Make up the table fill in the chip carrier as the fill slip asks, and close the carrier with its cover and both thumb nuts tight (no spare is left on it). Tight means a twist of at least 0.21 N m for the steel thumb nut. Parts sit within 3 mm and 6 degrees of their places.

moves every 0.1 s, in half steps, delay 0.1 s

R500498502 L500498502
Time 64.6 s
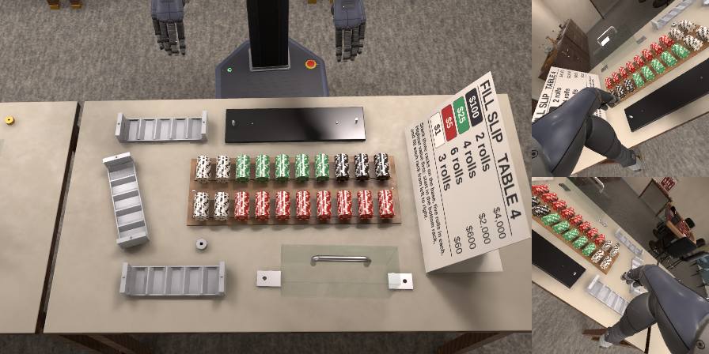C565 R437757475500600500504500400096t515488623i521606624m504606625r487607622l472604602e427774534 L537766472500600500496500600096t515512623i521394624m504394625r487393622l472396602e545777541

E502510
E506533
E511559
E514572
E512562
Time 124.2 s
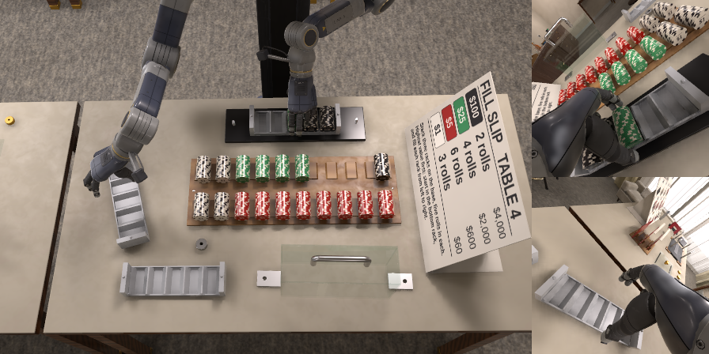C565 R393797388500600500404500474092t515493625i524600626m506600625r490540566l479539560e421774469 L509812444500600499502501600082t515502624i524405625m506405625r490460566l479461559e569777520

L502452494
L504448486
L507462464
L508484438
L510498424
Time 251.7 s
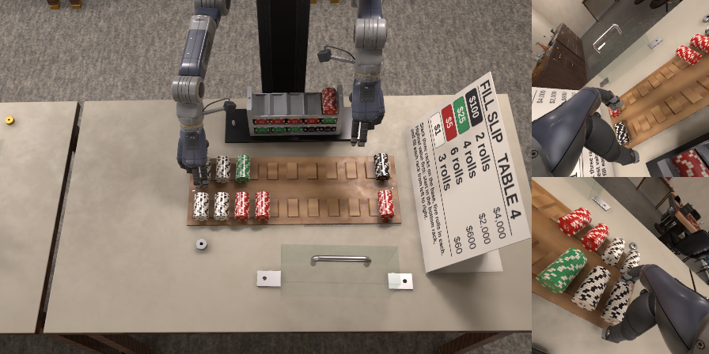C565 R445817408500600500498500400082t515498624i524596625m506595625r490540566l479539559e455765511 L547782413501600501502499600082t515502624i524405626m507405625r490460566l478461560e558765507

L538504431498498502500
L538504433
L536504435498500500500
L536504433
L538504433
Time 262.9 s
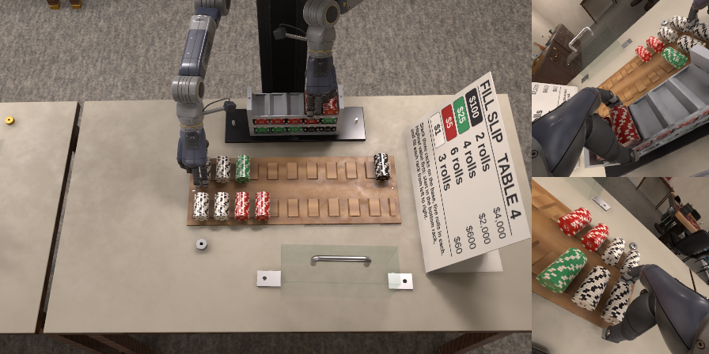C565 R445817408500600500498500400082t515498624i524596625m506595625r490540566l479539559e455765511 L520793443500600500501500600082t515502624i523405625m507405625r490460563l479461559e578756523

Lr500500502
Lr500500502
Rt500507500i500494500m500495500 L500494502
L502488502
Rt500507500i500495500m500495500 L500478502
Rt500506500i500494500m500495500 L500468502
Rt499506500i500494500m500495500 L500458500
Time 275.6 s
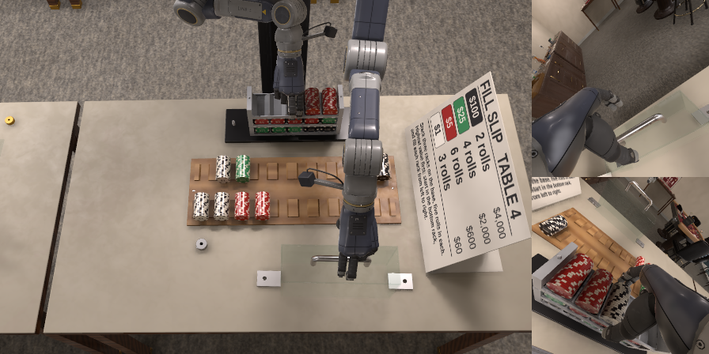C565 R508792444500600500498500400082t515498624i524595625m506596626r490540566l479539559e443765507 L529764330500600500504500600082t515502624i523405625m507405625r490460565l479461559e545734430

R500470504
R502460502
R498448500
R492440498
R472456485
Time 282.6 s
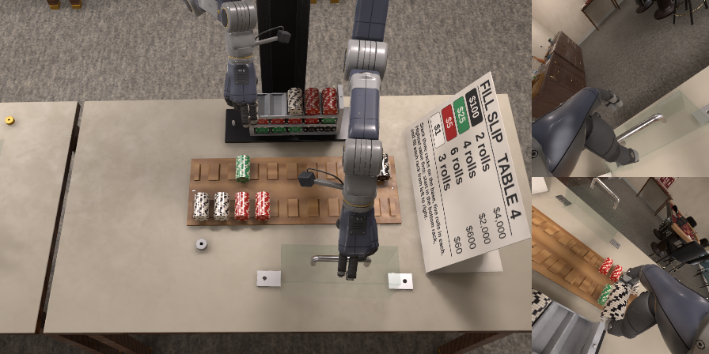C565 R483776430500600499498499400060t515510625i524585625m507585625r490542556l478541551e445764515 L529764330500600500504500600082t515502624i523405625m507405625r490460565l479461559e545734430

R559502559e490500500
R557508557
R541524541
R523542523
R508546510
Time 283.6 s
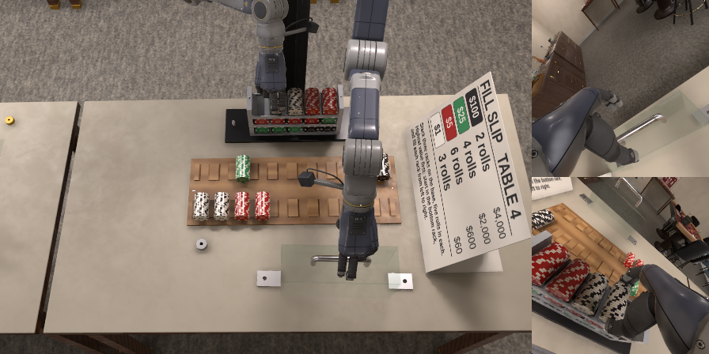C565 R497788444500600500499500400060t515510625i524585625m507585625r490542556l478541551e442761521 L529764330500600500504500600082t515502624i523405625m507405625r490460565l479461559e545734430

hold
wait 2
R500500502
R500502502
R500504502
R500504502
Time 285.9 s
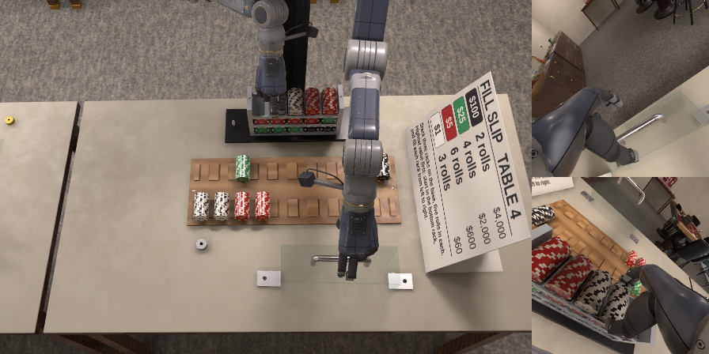C565 R497792444500600500499500400062t515509625i524586625m506586626r490542556l478541551e441760523 L529764330500600500504500600082t515502624i523405625m507405625r490460565l479461559e545734430

hold
Rt501516499i500492500m499492499
Rt500504500i500498500m500498500
Rt500499500i500501500m500501500
Rt500498500i500503500m500503500
Rt500497500i500504500m500504500
Rt500495500i500505500m500505500r500500501l500500501
Rt500491500i500507500m500507500r500500503l500500503
R500500502r500499504l500499503
Rr500498507l501498505
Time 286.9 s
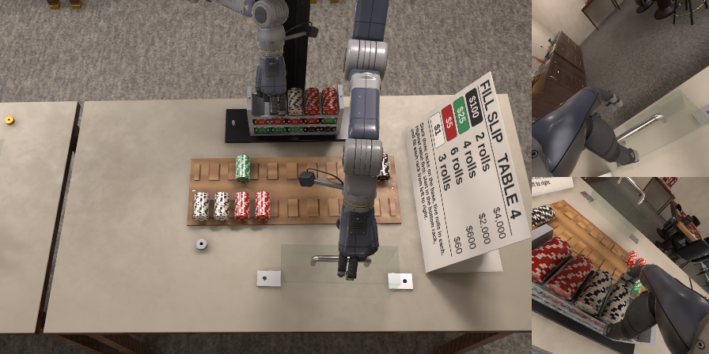C565 R497792444500600500499500400080t515499625i524594625m506594626r490542559l478541553e441761523 L529764330500600500504500600082t515502624i523405625m507405625r490460565l479461559e545734430

Rr500500504
Rr500500504l500500502
Rr500500502l500500502
Rr500499503
hold
Rl500500501
R500498502
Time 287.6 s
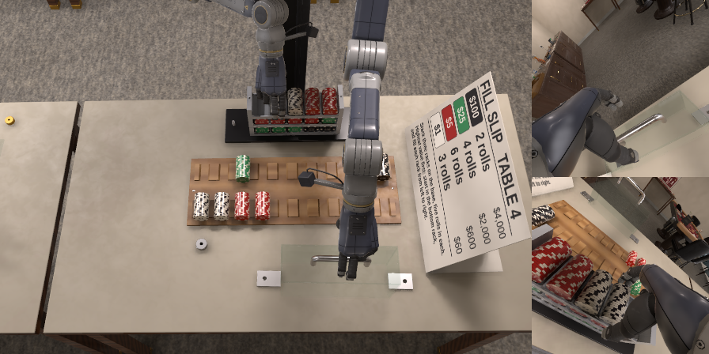C565 R497792444500600500499500400082t515498625i524595625m506595625r490540566l478540558e441761523 L529764330500600500504500600082t515502624i523405625m507405625r490460565l479461559e545734430

R500490502l501500501
R500478502
R500466502
R500456502
R498446498
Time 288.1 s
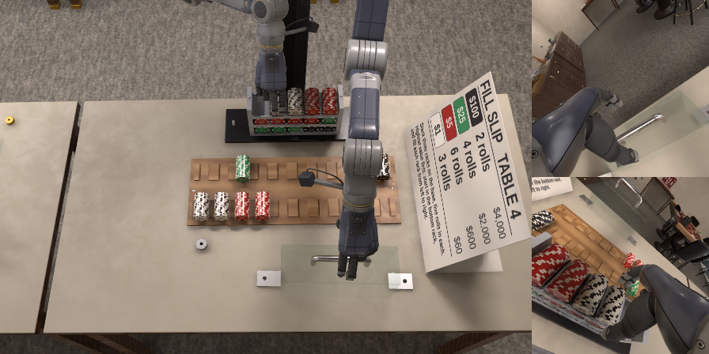C565 R497785444500600500499500400082t515498625i524595625m506595625r490540566l479540559e442762519 L529764330500600500504500600082t515502624i523405625m507405625r490460565l479461559e545734430

R488446488
R469464465
R455486445
R446498437
R444504439
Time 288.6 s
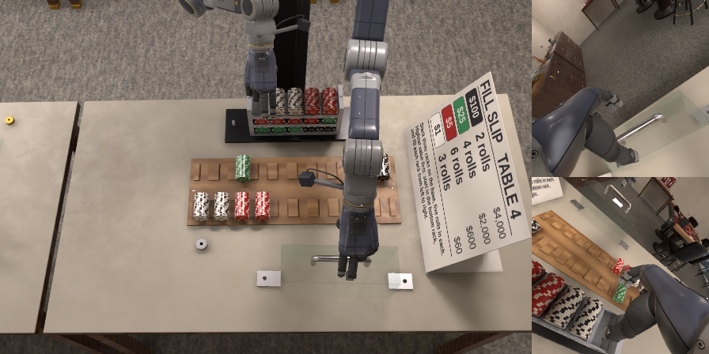C565 R488777433500600500499500400082t515498625i524595625m506595625r490540566l479540559e446764513 L529764330500600500504500600082t515502624i523405625m507405625r490460565l479461559e545734430

R446506437
R446506437
R446504437
R448504437
R446504437
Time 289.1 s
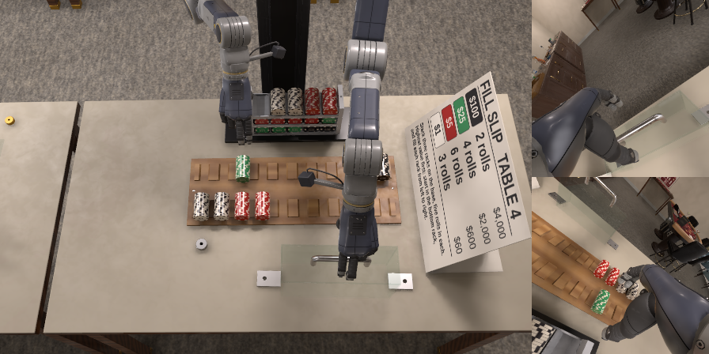C565 R473779415500600500499500400082t515498625i524595625m506595625r490540566l479540559e449766505 L529764330500600500504500600082t515502624i523405625m507405625r490460565l479461559e545735430

R444504439
R446504439
R448504437
R448504437
R448504437
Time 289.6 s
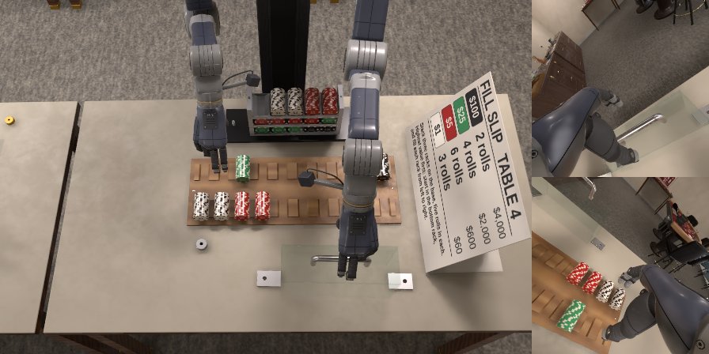C565 R459780397500600500499500400082t515498625i524595625m506595625r490540566l479540559e448767491 L529764330500600500504500600082t515502624i523405625m507405625r490460565l479461559e545735430

R446504437
R449510441
R455526447
R463542459
R479562479
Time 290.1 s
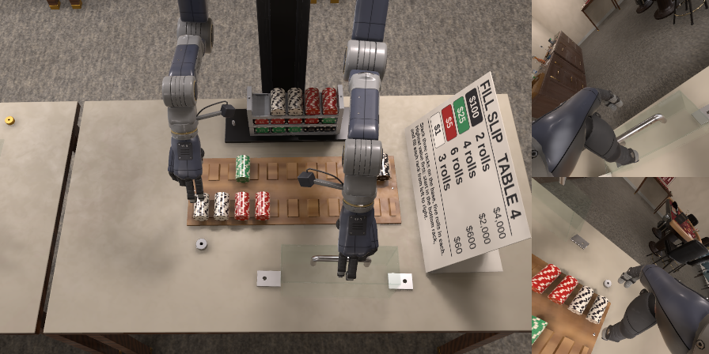C565 R445787382500600501499501400082t515498625i524595625m506595625r490540566l479540559e444765479 L529764330500600500504500600082t515502624i523405625m507405625r490460565l479461559e545735430

R492576494
R500582502
R502580504
R502572504
R500560504
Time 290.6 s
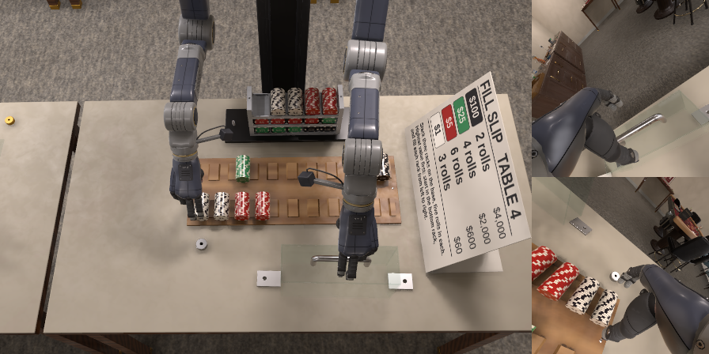C565 R444808380500600500499500400082t515498625i524595625m506595625r490540566l479540559e446766484 L529764330500600500504500600082t515502624i523405625m507405625r490460565l479461559e545735430

R500548502
R500536502
R502522502
R502510502
hold
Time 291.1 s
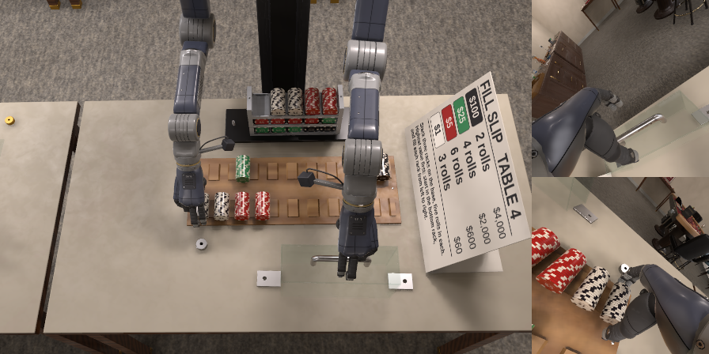C565 R444817380500600500499500400082t515498625i524595625m506595625r490540566l479540559e446766485 L529764330500600500504500600082t515502624i523405625m507405625r490460565l479461559e545735430

R500500502
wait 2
Rt500504500i500495500m500495500
hold
Ri500495500m500495500
Rt500503500i500495500m500495500
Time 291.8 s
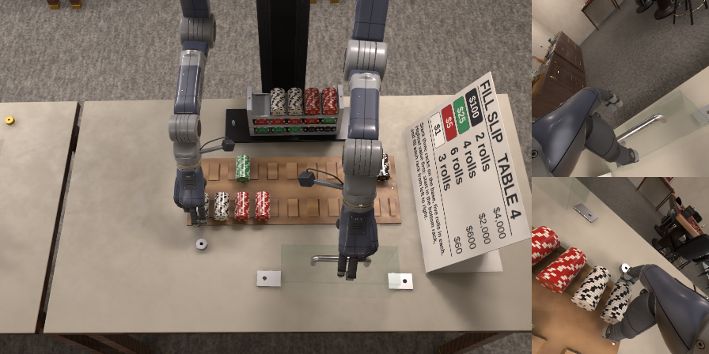C565 R444817380500600500499500400074t515501625i524591625m506591625r490540566l479540559e446766485 L529764330500600500504500600082t515502624i523405625m507405625r490460565l479461559e545735430

Rt500503500i500495500m500495500
Rt500503500i500495500m500495500
Rt500503500i500501500m500495500
Rt500503500i500502500m500495500
Rt500503500m500500499
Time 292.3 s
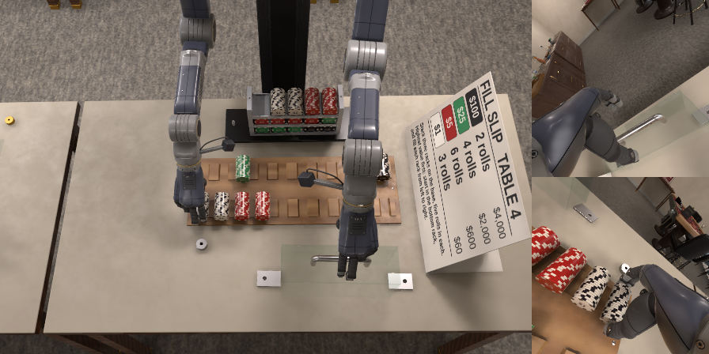C565 R444817380500600500499500400065t515505625i524588625m506584626r490540566l479540559e446766485 L529764330500600500504500600082t515502624i523405625m507405625r490460565l479461559e545735430

Rt500499500i500499500m500499500
Rt500508500i499494500m500495499r500500499l500500499
Rt501517499i499490500m500490499r500500497l500500497
Rt501524498i499489500m500487498
Rr500500497
Rt501524497i500489499m500486497r500500497l501501498
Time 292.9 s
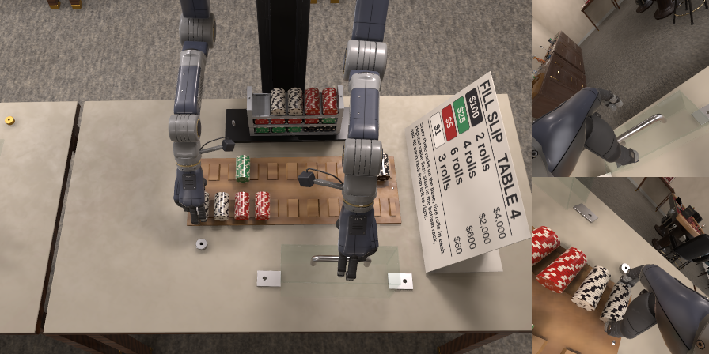C565 R444817380500600500499500400061t515508625i523584626m506583625r490540562l479540556e446766485 L529764330500600500504500600082t515502624i523405625m507405625r490460565l479461559e545735430

Rl501501498
Rr500500497l500501498
R502496502i499489499r500501497l500500498
R502488502
R502476502r500501497l500501498
R500462502
R500452504
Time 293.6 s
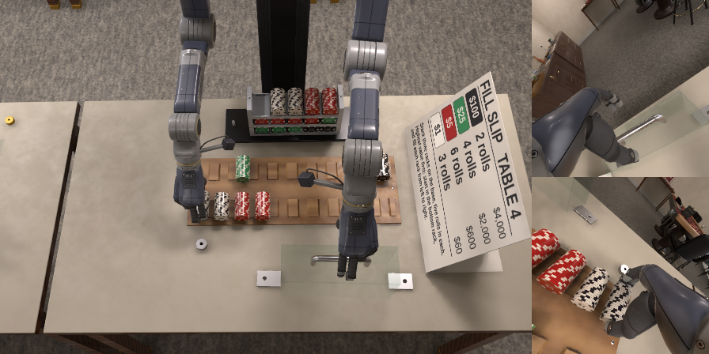C565 R445814380500600500499500400060t515508625i524583625m507583625r490541558l479541552e446766485 L529764330500600500504500600082t515502624i523405625m507405625r490460565l479461559e545735430

R500438502r500501499l500500499
R500428500
R500420500
R500414502
R500412504
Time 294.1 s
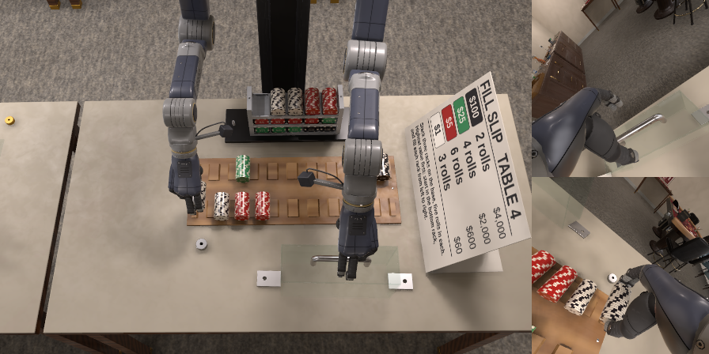C565 R444796380500600500499500400060t515508625i524583625m507583625r490542557l478541551e445766481 L529764330500600500504500600082t515502624i523405625m507405625r490460565l479461559e545735430

R506416512
R519428530
R531446549
R540472565
R546490573
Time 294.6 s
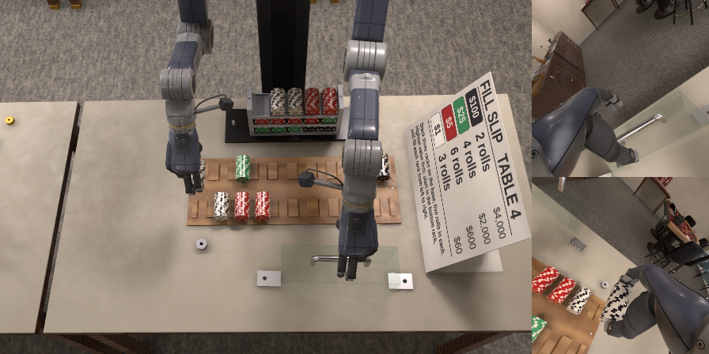C565 R449777388500600499499499400060t515508625i524583625m507583625r490542557l478541551e446766483 L529764330500600500504500600082t515502624i523405625m507405625r490460565l479461559e545735430

R548496575
R548498575
R548500573
R548498573
R548498573
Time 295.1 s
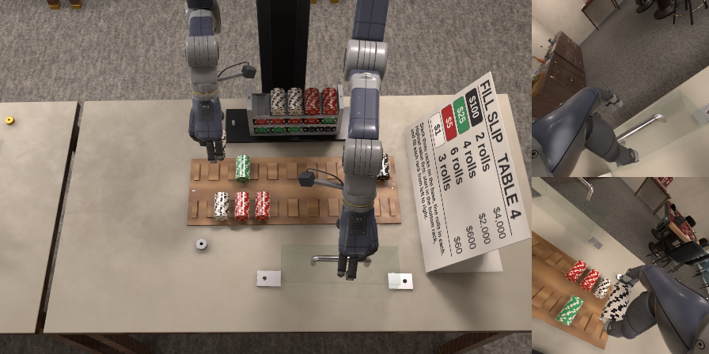C565 R462777408500600499499499400060t515508625i524583625m507583625r490542557l478541551e450766501 L529764330500600500504500600082t515502624i523405625m507405625r490460565l479461559e545735430

R548498575
R550498575
R550498573e497484558
R548498573e493482556
R546500573
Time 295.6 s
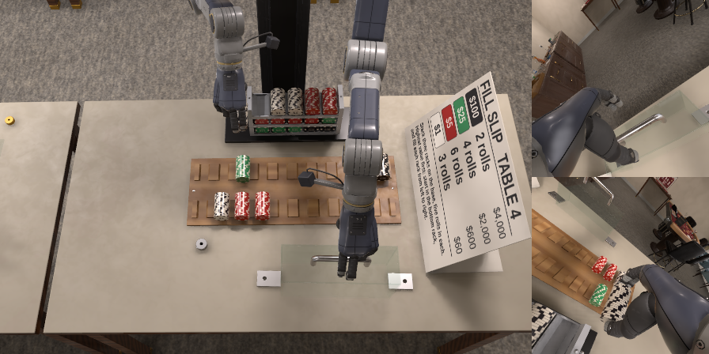C565 R475777428500600499498499400060t515508625i524583625m507583625r490542557l478541551e449762520 L529764330500600500504500600082t515502624i523405625m507405625r490460565l479461559e545734430

R546502573
R542510565
R529530543
R515546524
R504544510
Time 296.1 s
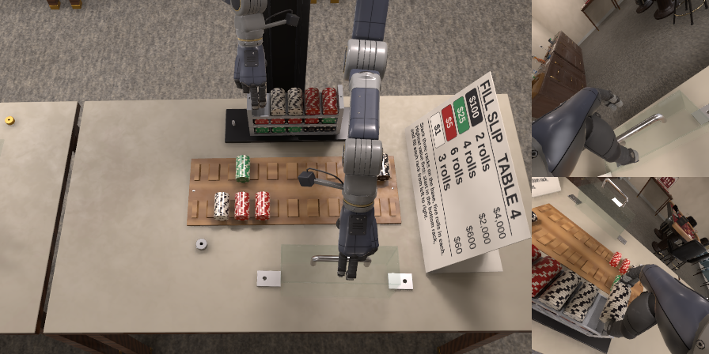C565 R486781443500600500499500400060t515508625i524583625m507583625r490542557l478541551e444756532 L529764330500600500504500600082t515502624i523405625m507405625r490460565l479461559e545734430

R500534504
R500522502
R500514504
hold
hold
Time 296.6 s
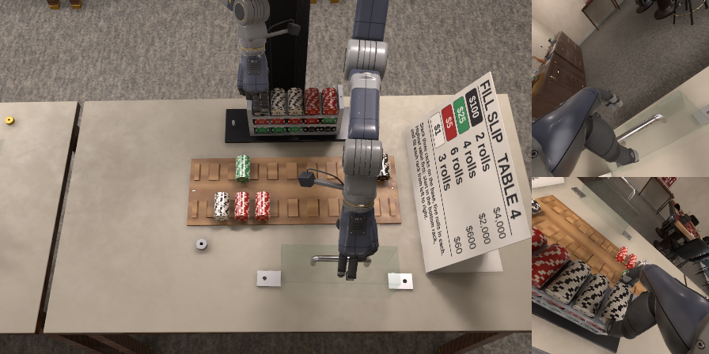C565 R486789444500600500499500400060t515508625i524583625m507583625r490542557l478541551e443754535 L529764330500600500504500600082t515502624i523405625m507405625r490460565l479461559e545734430

hold
R500500502
R500502502
R500502502
R500502502
R498504502
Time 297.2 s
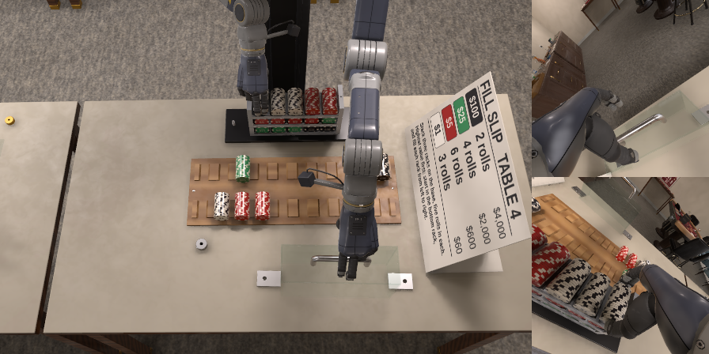C565 R486790444500600500499500400060t515508625i524583625m507583625r490542557l478541551e443754535 L529764330500600500504500600082t515502624i523405625m507405625r490460565l479461559e545734430

R498504502
R500504502
R500504502
R500502502
R500502502
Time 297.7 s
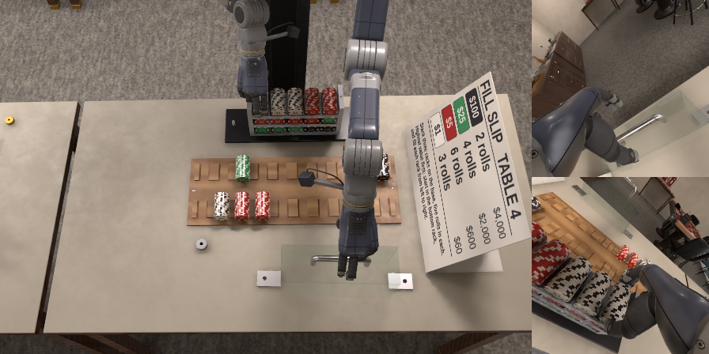C565 R486791444500600500499500400060t515508625i524583625m507583625r490542557l478541551e443754535 L529764330500600500504500600082t515502624i523405625m507405625r490460565l479461559e545734430

R500504502
R500504502
R500504502
R500504504
hold
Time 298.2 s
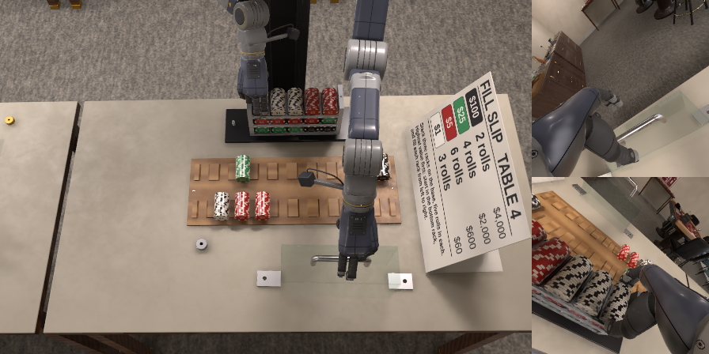C565 R486792443500600500499500400060t515508624i524583625m507583625r490542557l478541551e443754536 L529764330500600500504500600082t515502624i523405625m507405625r490460565l479461559e545734430

R500498502
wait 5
R500500502t501516499i500493500m499491499
Rt500504500i500498500m500498500
Rt500499500i500501500m500501500
Rt500498500i500502500m500502500
Rt500497500i500504500m500503500
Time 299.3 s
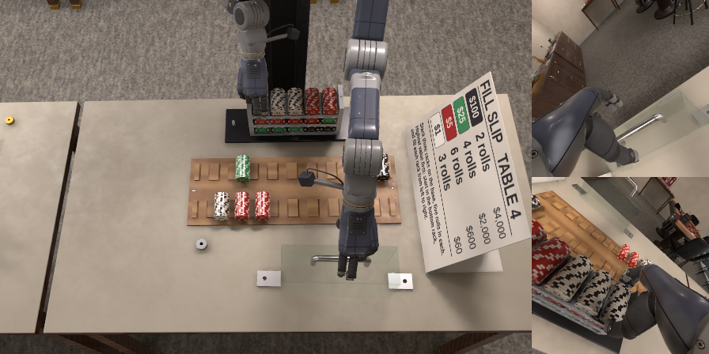C565 R486792443500600500499500400064t515505624i524585625m507585625r490542557l478541551e443754535 L529764330500600500504500600082t515502624i523405625m507405625r490460565l479461559e545734430

Rt500495500i500506500m500507500r500500501l500500501
Rt500491500i500510500m500510500r500498503
Rt500494500r500498506l501498505
Rt500498500i500504500r500500504l500499503
Rr500500503l501497504
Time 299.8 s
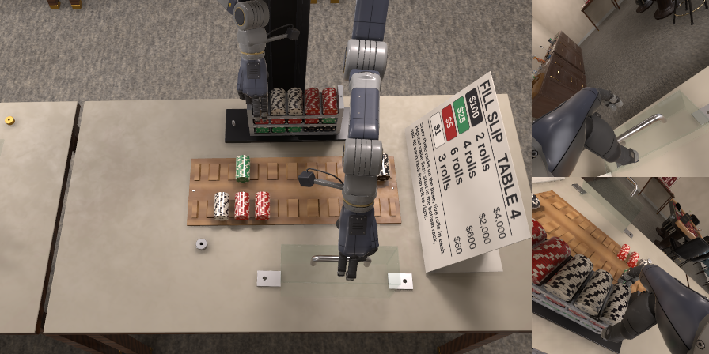C565 R486793443500600500499500400083t515497624i524595626m507595625r490540561l478540555e443754535 L529764330500600500504500600082t515502624i523405625m507405625r490460565l479461559e545734430

Rr500500502l501498503
Rl501499503
Rr500500502
Rr500500502
Rr500500502l500500501
R500496502r500500502 Lt500494500i500506500m500506500
R502490502l500501501 Lt500488500i500512500m500512500
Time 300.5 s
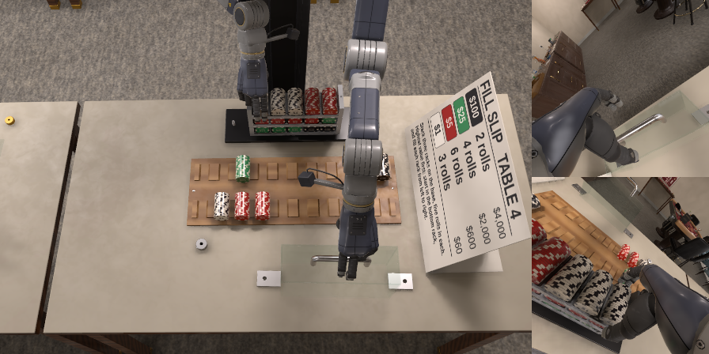C565 R486792443500600500499500400082t515498624i524595626m507595625r490540565l479538559e443754535 L529764330500600500504500600082t515502624i523405625m507405625r490460565l479461559e545734430

R502482504 L500500502i500512500m500512500
R500472502 L500502502t500489500i500512500m500512500
R498460502 L500502502t500490500i500505500m500505500
R498450500 L500504504t500497500i500505500m500505500
R494448490 L500504504t500498500i500504500m500504500
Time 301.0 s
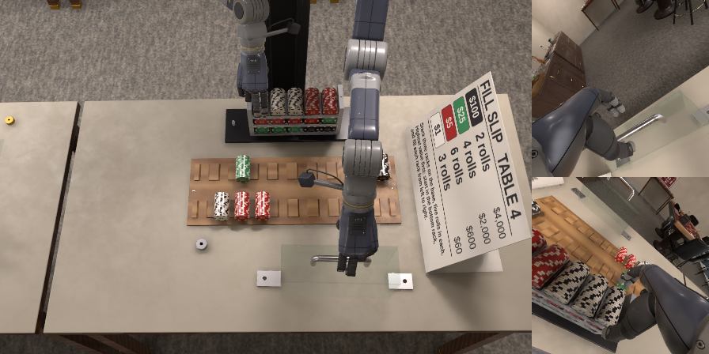C565 R486785444500600500499500400082t515498624i524595626m507595625r490540566l479539559e444756533 L529765330500600500504500600049t515485625i523421625m506421625r490460565l479461559e545735430

R483460464 L500506502t500497500
R473478443 L500508502t500495500
R466496431 L500508502t500500499
R466506427 L500506502t500499500
R466508427 L500506502
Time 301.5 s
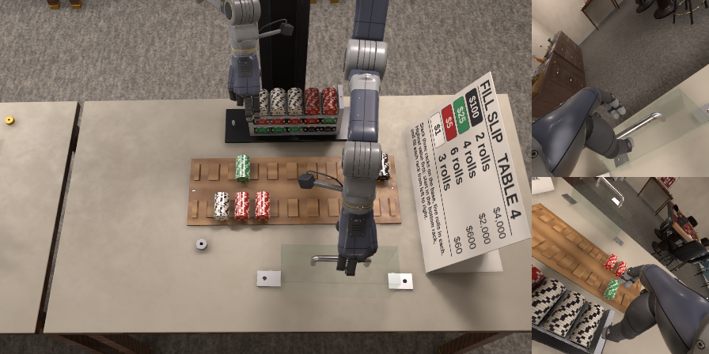C565 R479778430500600500499500400082t515498624i524595626m507595625r490540566l479539559e448763517 L529767330500600500504500600043t515482624i523425626m506425625r490460565l479461559e545735431

R466508427498502500500 L500508502
R466508429 L500508504
R466508429 L500506504
R464508429 L500506502
R466508429 L500508502
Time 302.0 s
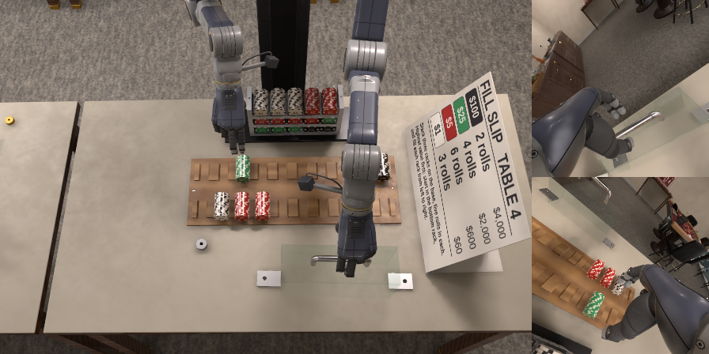C565 R470781409500600500498500400082t515498624i524595626m507595625r490540566l479539559e449767500 L529769330500600500504500600042t515482625i523425626m506425625r490460565l479461559e546736431

R466508429 L500508502
R464506427 L500506502
R464506429 L502506504
R466508429 L502506504
R468508429 L500506504
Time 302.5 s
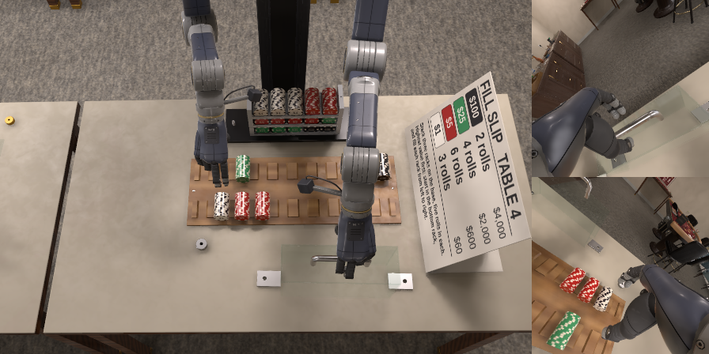C565 R460784389500600500498500400082t515498624i524595626m507595625r490540566l479539559e446766482 L529772330500600500504500600042t515482625i523425626m506425625r490460565l479461559e546737431

R468508431 L500506502
R466508431 L500508502
R464510429 L500506504
R466514431 L500506504
R468524435 L500506502
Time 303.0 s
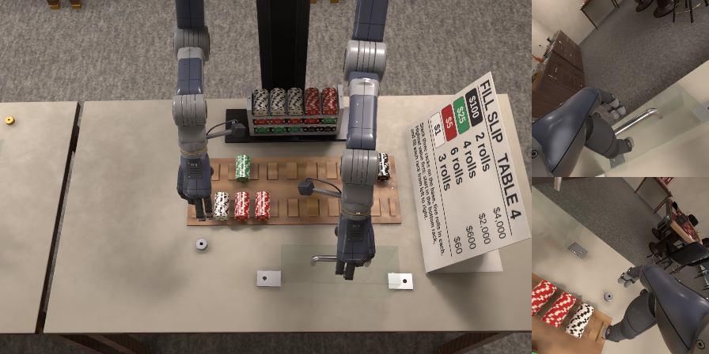C565 R450787369500600500498500400082t515498624i524595626m507595625r490540566l479539559e442761466 L529774330500600500504500600042t515482625i523425626m506425625r490460565l479461559e546737432

R473538445 L500508502
R479548459 L502506504
R487552474 L502504504
R494550488 L502504504
R500540498 L500504504
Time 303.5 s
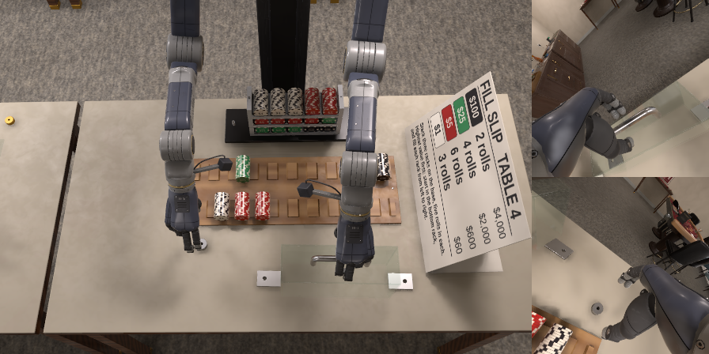C565 R444799356500600500498500400082t515498624i524595626m507595625r490540566l479539559e440758460 L529776330500600500504500600042t515482625i523425626m506425625r490460565l479461559e546738432

R502530502
R502520502
R500512502
L502500502
hold
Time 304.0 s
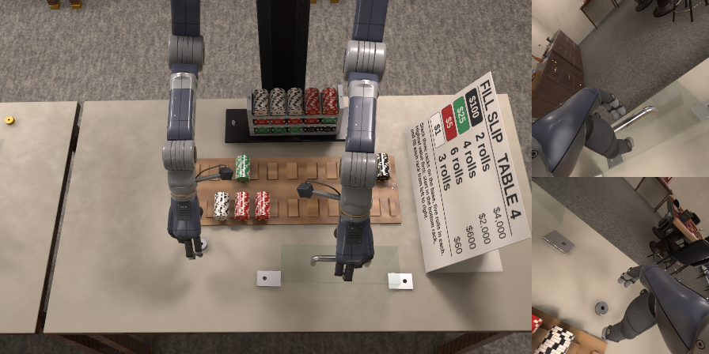C565 R444805356500600500498500400082t515498624i524595626m507595625r490540566l479539559e441758460 L529777330500600500504500600042t515482625i523425626m506425625r490460565l479461559e546738432

hold
L500498504
hold
hold
L500498506
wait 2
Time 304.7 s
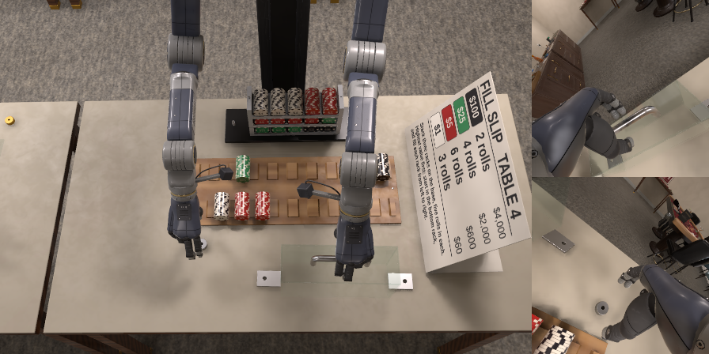C565 R444805356500600500498500400082t515498624i524595626m507595625r490540566l479539559e441758460 L529777330500600500504500600042t515482625i523425626m506425625r490460565l479461559e546738433

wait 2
Rt499498500i498502500m499491499
Rt500495500i496506500m498472489
Rt500492499i493509499m499454469
Rt500492498i493508498m501459455
Rt500494499m502477461
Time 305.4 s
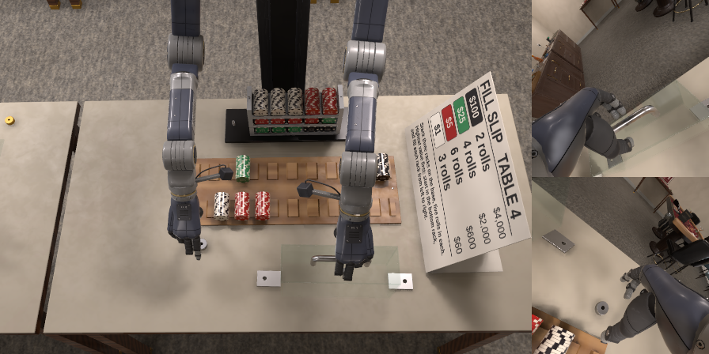C565 R444805356500600500498500400071t515491624i517604624m505550596r490540566l479539559e441758460 L529777330500600500504500600042t515482625i523425626m506425625r490460565l479461559e546738432

hold
hold
Rm500500498
R502500502t500506502i500494502 Lt500495500i500505500m500505500
R502504502t500514502i500488502
R502508502t500515501 Lt500495500i500505500m500505500
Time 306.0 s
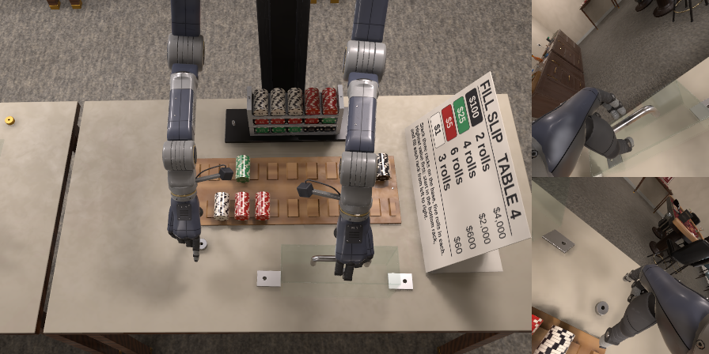C565 R444806356500600500498500400068t515490624i515603625m506543574r490540566l479539559e441758460 L529777330500600500504500600038t515480625i523427626m506427625r490460565l479461559e546738432

R500514504t500511500i500488500 Lt500495500i500505500m500505500
R500520504t500508499i500490499 Lt500496500i500505500m500505500
R500524502t500511500i500489500 Lt500495500i500505500m500505500
R502526502t500513500i500488500 Lt500495500i500506500m500505500
R502526502t500506500i500494500r500500499 Lt499495500i500505500m500505500
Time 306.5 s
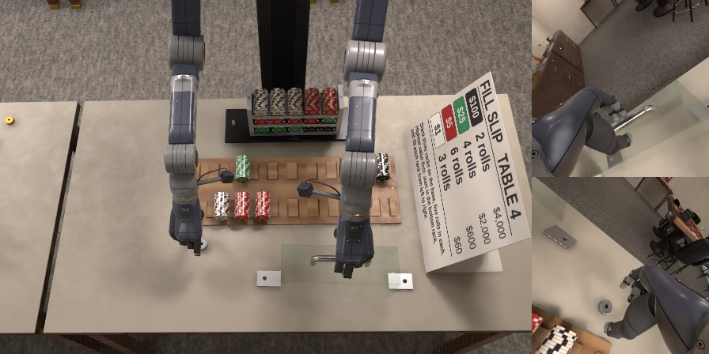C565 R444811356500600500498500400039t515510625i515584625m506543574r490540566l479539559e441758460 L529777330500600500504500600023t516473625i523435626m506435625r490460565l479461559e546738432

R500526502t500498500i500499500r500499500 Lt499495500i500506500m500505500
R500526502t500502500i500497500r500499500 Lt500495500i500506500m500505500
R502524502500502500500t500502500r500500501 Lt500495500i500501500m500501500
R502520502t500504500 Lt500495499
R500514502t500506499i500493499r500501499 Li500505499m500503499
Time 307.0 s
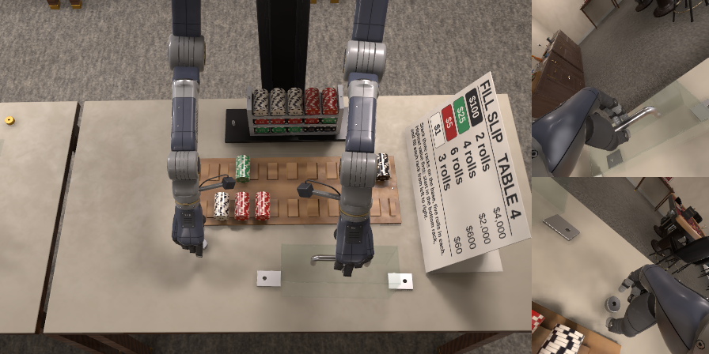C565 R445819355500600500497500400030t515515625i515577625m506543574r490540566l479539559e441758459 L529777330500600500504500600012t515466625i524439626m507439626r490460565l479461559e546738432

R500510504t501519496i502481496m500500497r500500497l500500498 Lt502484494i498513496m499511495r500500499l500500499
R500506504t500501500i500501500m499500500r500500499l500499500 Lt503473488i497520493m499517492r500500497l500500497
Rm500500501r500500501 Lt504466483i496521491m499518490l501500497
Rt500492502i499511502l500500501 Lm499517491r500500497
Rt500496500i499504500 Lt504466483r500500497l501499498
